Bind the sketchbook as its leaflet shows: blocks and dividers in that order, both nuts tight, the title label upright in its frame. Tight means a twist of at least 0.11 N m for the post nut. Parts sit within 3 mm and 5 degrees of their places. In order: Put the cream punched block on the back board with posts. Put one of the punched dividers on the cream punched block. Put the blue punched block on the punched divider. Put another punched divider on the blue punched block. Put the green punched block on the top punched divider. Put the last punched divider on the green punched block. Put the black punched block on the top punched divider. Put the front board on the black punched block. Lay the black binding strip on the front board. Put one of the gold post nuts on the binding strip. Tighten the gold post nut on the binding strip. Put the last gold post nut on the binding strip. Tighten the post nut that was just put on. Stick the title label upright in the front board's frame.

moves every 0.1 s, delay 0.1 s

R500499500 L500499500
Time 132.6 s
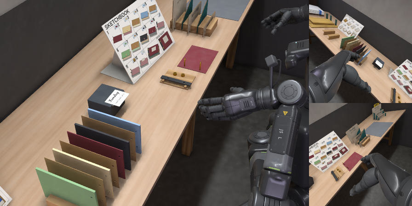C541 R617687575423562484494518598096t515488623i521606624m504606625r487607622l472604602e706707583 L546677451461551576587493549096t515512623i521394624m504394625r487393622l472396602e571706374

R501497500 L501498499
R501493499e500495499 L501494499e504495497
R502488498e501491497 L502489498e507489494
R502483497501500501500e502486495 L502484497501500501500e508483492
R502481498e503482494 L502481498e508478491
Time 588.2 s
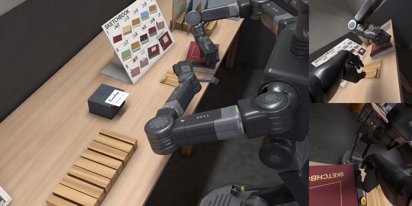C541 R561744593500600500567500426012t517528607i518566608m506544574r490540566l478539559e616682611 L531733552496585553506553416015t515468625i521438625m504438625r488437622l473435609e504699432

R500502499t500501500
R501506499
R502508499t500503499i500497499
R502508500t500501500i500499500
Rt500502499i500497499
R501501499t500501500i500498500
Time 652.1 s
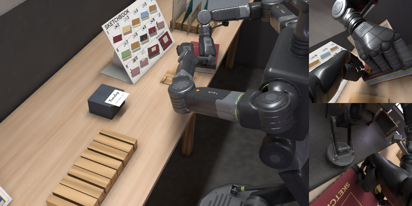C541 R562748593501600500514500401004t518532606i518560608m507544571r490540563l479539557e629686611 L538742601501586551499551414002t515461624i521444626m504444625r488443622l473441609e523701479

R500499500500534500500t501509496i502490495m500500497r500500497l501501498 Lt500510502
R500499500500536500500t502511495i502489494m500500497r500500497l500501498 Lt500511502
R500499500500536500500t502513494i503487493m500500497l500500498
R500499500500536500500t502514492i502485491m500500497r500501497l500500498
R501499499500526501500t503516491i502484490m500500497l500501498
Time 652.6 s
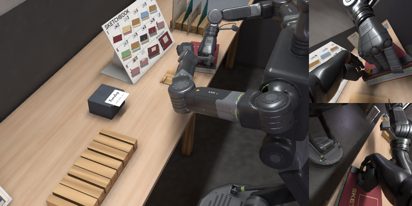C541 R562748593501600500460500408004t517533606i520560608m507544566r490540559l479541554e643683611 L538742601501586551499551414003t515462624i521444626m504444625r488443622l473441609e523701479

R501499499500513501500t504517491i499484489m500501498 Lt500511502
R501499499500504500500t504516491r499501499l500501499
Rt503515492i503485491m500501499l500501499 Lt501511502
Rt502510495i502489494r500501499
Rt502508495i501490494r500501499l500500499
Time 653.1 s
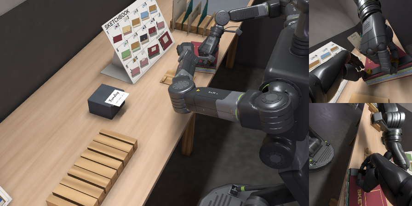C541 R562748593500600499439500421004t517533606i519560608m507545563r490542557l478542551e649681610 L538742601501586551499551414004t515463624i521444626m504444625r488443622l473441609e523701479

Rt502509496i500489494
Rt501504498i501495497
Rt499500500i502500500r500499501l500500501
Rt500499500i502501500
Rt500498500i501501500
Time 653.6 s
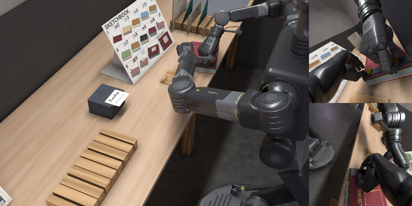C541 R562748593500600499439500421005t518533606i518560608m507545562r490542556l478542551e649681610 L538742601501586551499551414004t515463624i521444626m504444625r488443622l473441609e523701479

Rt500497501i500502500 Lt500511503
Rt500496500i501504500
Ri501504500
Ri500504500m500499502r500500502l501500501
Ri498501500m500499507r500498503l501498503 Lt500511502
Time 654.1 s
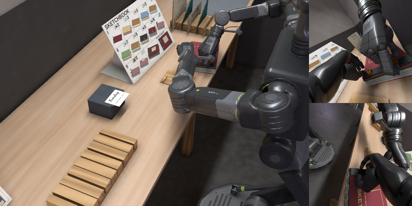C541 R563748593500600499439500421012t517528607i520565608m507545562r490541557l478542552e649681610 L538742601501586551499551414004t515463625i521444626m504444625r488443622l473441609e523701479

Rm500499509r500499506l501498505 Lt500511501
R500499498501485500500i498499499m500499507r500499504l500499503
R500498498501463500500t500501500i499498499m499500505r500500506l500499505
R499498498500449500500r500501503l501499503e455510505 Lt499510502
R498499498499445500500r500500503l501499503
